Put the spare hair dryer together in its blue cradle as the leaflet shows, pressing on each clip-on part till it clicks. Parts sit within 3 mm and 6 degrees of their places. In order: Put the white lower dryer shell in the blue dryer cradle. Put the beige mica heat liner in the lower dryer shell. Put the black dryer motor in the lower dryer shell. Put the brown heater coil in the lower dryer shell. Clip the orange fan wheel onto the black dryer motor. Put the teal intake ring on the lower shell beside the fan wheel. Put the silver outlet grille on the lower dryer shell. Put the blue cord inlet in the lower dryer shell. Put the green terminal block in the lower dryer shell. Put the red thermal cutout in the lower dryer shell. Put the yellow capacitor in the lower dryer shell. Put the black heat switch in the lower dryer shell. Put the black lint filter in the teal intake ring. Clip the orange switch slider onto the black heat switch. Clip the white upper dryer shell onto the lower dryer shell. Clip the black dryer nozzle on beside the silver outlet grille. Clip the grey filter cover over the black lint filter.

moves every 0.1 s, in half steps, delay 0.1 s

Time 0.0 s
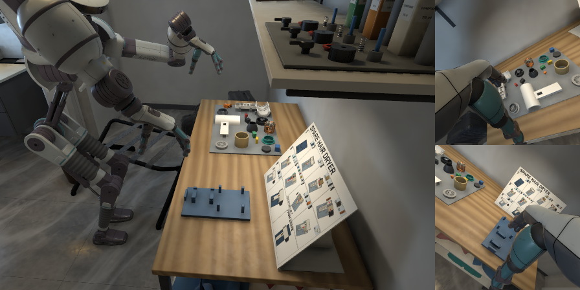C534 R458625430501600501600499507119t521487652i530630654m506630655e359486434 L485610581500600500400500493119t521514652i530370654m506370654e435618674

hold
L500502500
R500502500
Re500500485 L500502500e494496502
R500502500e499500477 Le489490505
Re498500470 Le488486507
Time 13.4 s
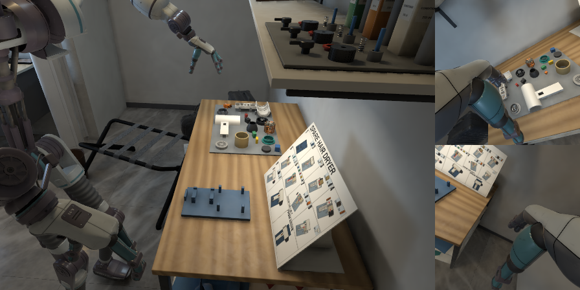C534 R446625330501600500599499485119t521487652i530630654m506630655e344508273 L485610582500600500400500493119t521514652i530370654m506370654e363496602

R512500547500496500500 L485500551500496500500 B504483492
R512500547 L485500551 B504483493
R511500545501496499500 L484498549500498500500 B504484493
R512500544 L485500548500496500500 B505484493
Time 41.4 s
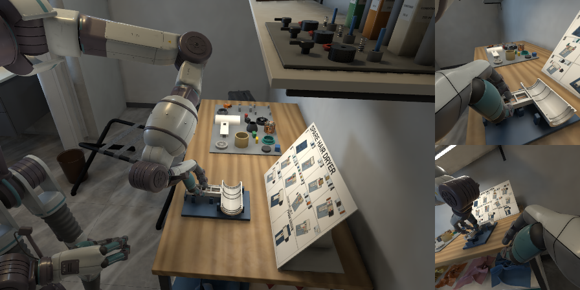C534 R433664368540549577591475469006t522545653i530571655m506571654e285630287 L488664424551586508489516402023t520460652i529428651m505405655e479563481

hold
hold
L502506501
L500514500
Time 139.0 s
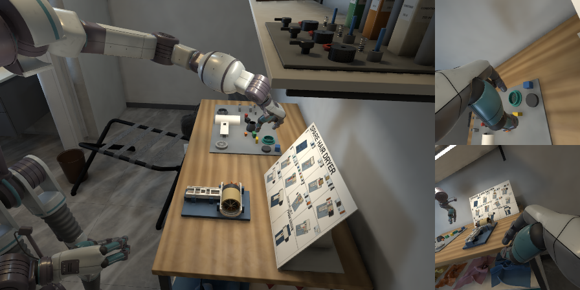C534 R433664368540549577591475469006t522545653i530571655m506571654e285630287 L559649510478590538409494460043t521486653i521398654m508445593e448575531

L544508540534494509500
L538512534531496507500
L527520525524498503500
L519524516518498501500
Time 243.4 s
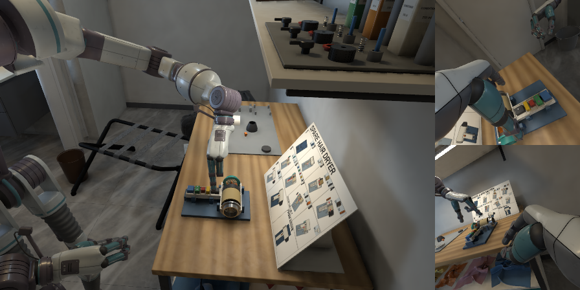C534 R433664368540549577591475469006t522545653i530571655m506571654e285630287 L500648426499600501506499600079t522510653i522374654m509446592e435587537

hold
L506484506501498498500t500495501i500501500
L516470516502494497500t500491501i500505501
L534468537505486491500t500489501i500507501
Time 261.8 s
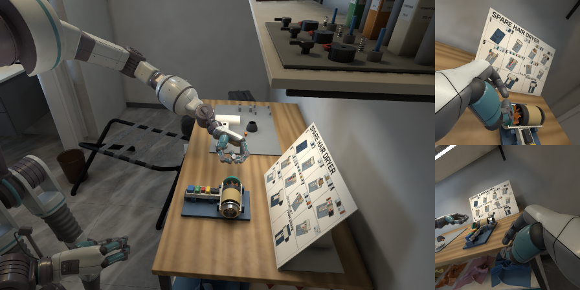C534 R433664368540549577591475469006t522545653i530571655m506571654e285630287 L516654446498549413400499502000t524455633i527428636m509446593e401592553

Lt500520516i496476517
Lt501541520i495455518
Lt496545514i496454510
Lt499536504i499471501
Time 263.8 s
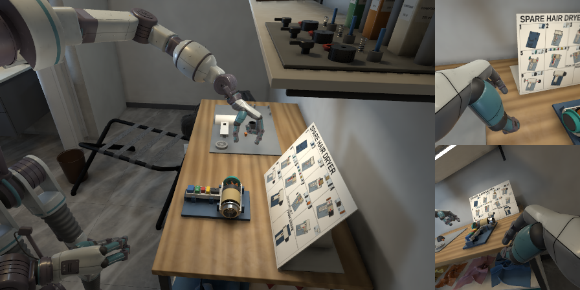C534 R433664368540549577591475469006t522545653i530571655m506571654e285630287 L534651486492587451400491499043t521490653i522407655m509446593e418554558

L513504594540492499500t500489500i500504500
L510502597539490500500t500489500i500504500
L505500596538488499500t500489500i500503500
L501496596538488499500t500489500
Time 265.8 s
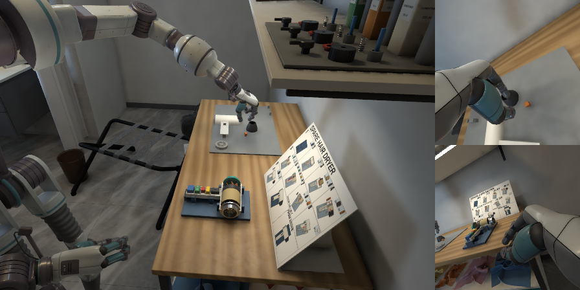C534 R433664368540549577591475469006t522545653i530571655m506571654e285630287 L537661541493598519405499470013t522465653i523419655m509446593e418556558

L504556489
L500544496
L498534499
L500524500
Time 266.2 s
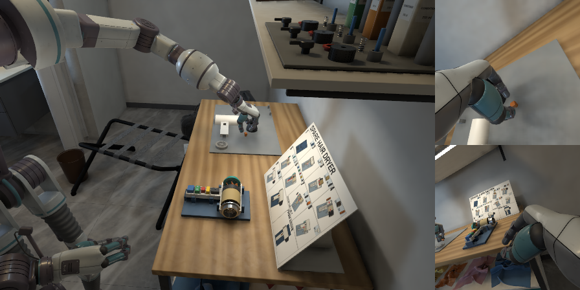C534 R433664368540549577591475469006t522545653i530571655m506571654e285630287 L538671539493598519405499469013t522465653i523419655m509446593e419565556

L500520500
hold
hold
hold
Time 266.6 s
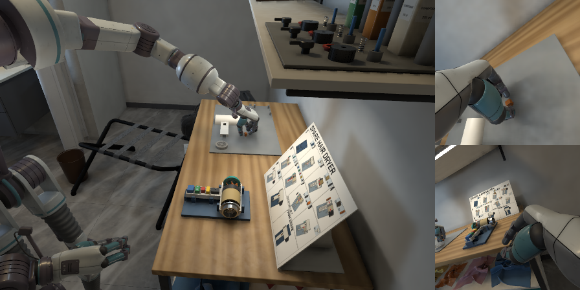C534 R433664368540549577591475469006t522545653i530571655m506571654e285630287 L538675539493598519405500469013t522465653i523419655m509446593e419568555

Lt500498500i500502500
Lt500495500i500505500
Lt500495500
Lt500495500i501505500
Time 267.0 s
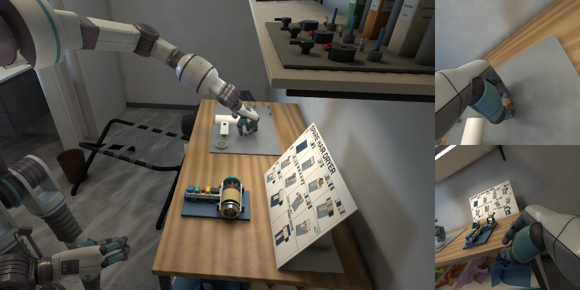C534 R433664368540549577591475469006t522545653i530571655m506571654e285630287 L538675539494598519405500469010t522464653i523420655m509446593e419568555

Lt500496500i501505500
Lt500496500i501505500
Lt499496500i500505500
Lt500499500i500502500
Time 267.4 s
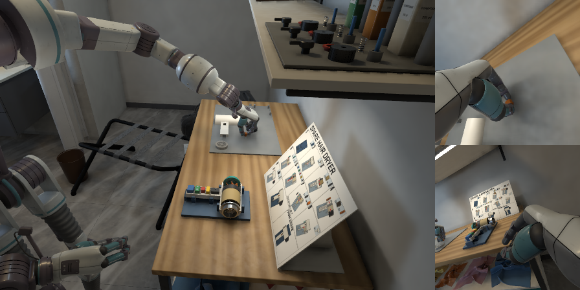C534 R433664368540549577591475469006t522545653i530571655m506571654e285630287 L538675539494598519405500469001t522458653i524427655m509446593e419568555

Lt500496498i500504498m500500498
Li501504498m500501496
Lt501494499i501506499
Li501505499m500500496
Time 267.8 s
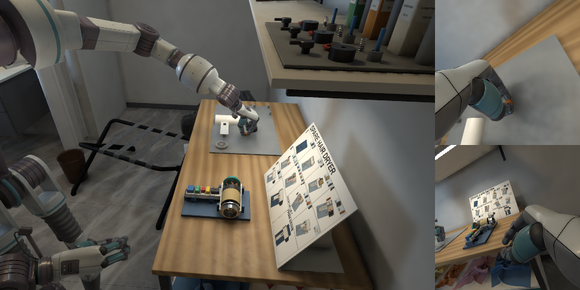C534 R433664368540549577591475469006t522545653i530571655m506571654e285630287 L538675539494598519405500469000t521457653i524428655m509446591e419568555

Lm500500496
L500494500m500500496
L500486500
L500476500m500499497
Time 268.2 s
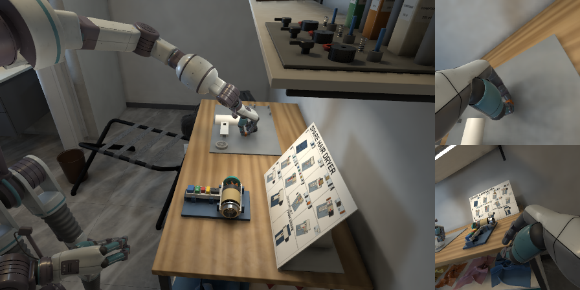C534 R433664368540549577591475469006t522545653i530571655m506571654e285630287 L538674539493598519405500469000t521457653i524428655m509446586e419568555

L500470500
L501466498
L500470500
L500482500
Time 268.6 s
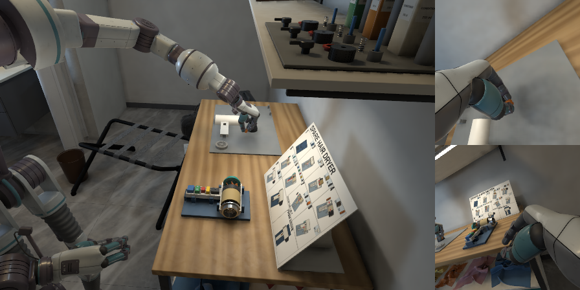C534 R433664368540549577591475469006t522545653i530571655m506571654e285630287 L538668539494598519405500469000t521457653i524428655m509445583e419562557

L500494500
hold
hold
L499484490502506501500
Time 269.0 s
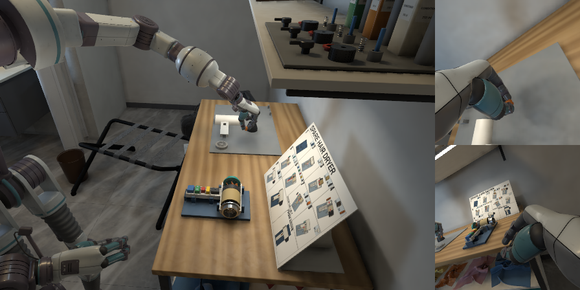C534 R433664368540549577591475469006t522545653i530571655m506571654e285630287 L538666539494598519405500469000t521457653i524428655m509445583e419561557

L497472477502512501500
L494468459502520501500
L488476442501528503500
L487482429501534503500
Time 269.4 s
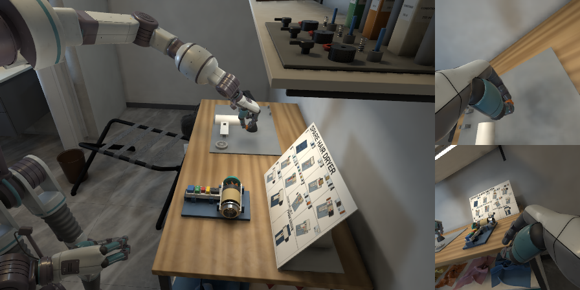C534 R433664368540549577591475469006t522545653i530571655m506571654e285630287 L538662534495598521403500477000t521457653i524428655m509445583e418557558

L486486426501536503500
L482492424500536504500
L481494423498536503500
L482496421499538502500
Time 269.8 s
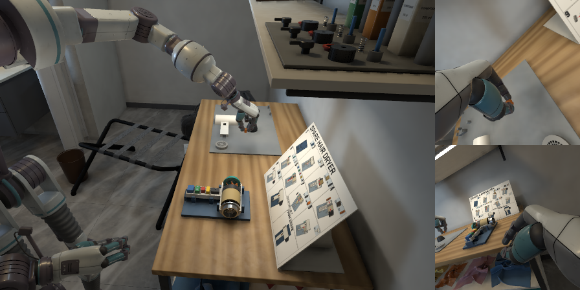C534 R433664368540549577591475469006t522545653i530571655m506571654e285630287 L534658517499597523400497506000t521457653i524428655m509445583e418553558

L481496423501538503500
L477496421500536504500
L476496420498536503500
L474496419496538502500
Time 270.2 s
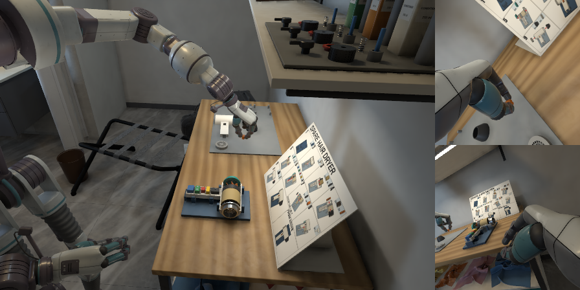C534 R433664368540549577591475469006t522545653i530571655m506571654e285630287 L530657503503597523404496529000t521457653i524428655m509445583e418554558

L469496419499538502500
L466494417499536502500
L463494415496536502500
L461494414496536502500
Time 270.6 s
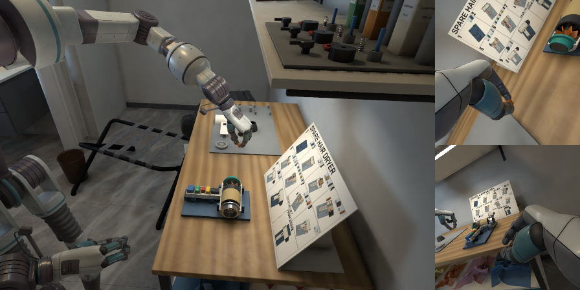C534 R433664368540549577591475469006t522545653i530571655m506571654e285630287 L523656483509597521418495557000t521457653i524428655m509445583e419557557

L456494413496536502500
L453492411496538502500
L455488412497538501500
L456488413496536500500
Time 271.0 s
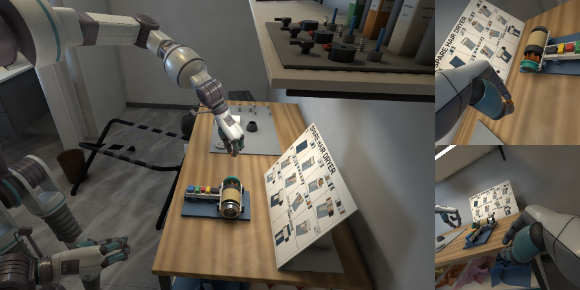C534 R433664368540549577591475469006t522545653i530571655m506571654e285630287 L515655466512598517434496575000t521457653i524428655m509445583e420560556

L459488417495536501500
L463486422497536501500
L466486424497536501500e517530482
L471484424497538501500e522532478
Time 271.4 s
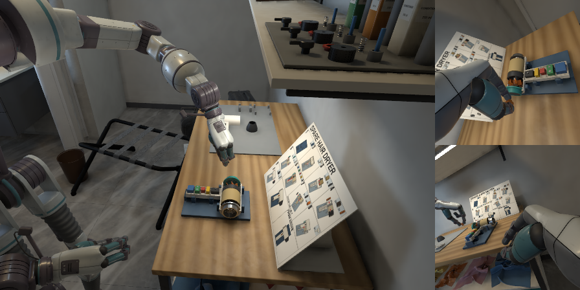C534 R433664368540549577591475469006t522545653i530571655m506571654e285630287 L507652448517598511456497590000t521457653i524428655m509445583e422567554

L476486427497538501500e524536475
L478492431497536501500
L483500439498532499500
L488516453498524499500t502495499
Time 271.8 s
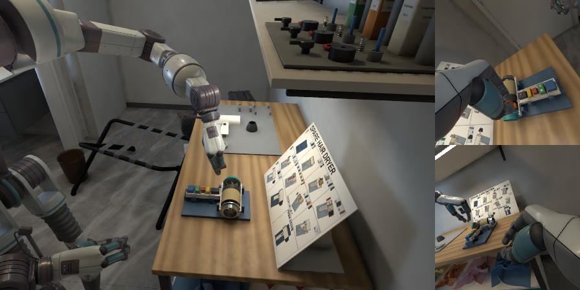C534 R433664368540549577591475469006t522545653i530571655m506571654e285630287 L501649432520598505482499598000t521457653i524428655m509445583e427574548

L492532470499516502500
L497536486499508502500
L499534497
L499520502
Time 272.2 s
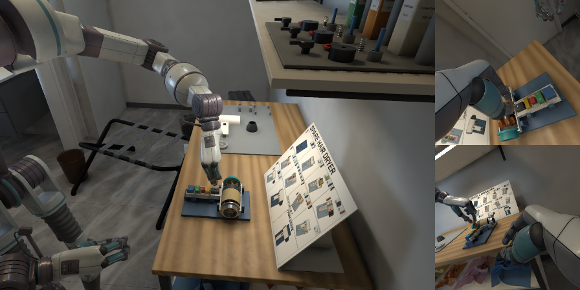C534 R433664368540549577591475469006t522545653i530571655m506571654e285630287 L499654425520598501495500600000t522457654i524428655m509445583e430582544

hold
L500500500
hold
hold
